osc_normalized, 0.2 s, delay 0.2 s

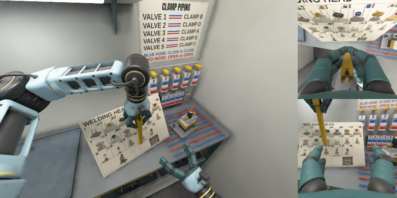R 357 -65 1011, 77 64 7, 64 -77 0, 112, tips 19 -66 131, 19 66 131, -19 66 131, -19 -66 131. L 396 103 1148, 11 9 -99, 64 -77 0, 0, tips 19 6 130, 19 -5 130, -19 -13 131, -19 13 131. Base. Camera 137 13 1473, 77 12 -62, 16 -99 0

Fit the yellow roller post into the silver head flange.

[0.000, 0.000, 0.000, 0.000, 0.000, 0.000, -1.00, 0.000, 0.000, 0.000, 0.000, 0.000, 0.000, 0.000, 0.000, 0.000, 0.000, 0.000, 0.000, 0.000, 0.000, 0.000, 0.000, 0.000, 0.000, 1.00, 0.000, 0.000, 0.000, 0.000, 0.000, 0.000, 0.000, 0.000, 0.000, 0.000, 0.000, 0.000, 0.021, -0.047, -0.002]
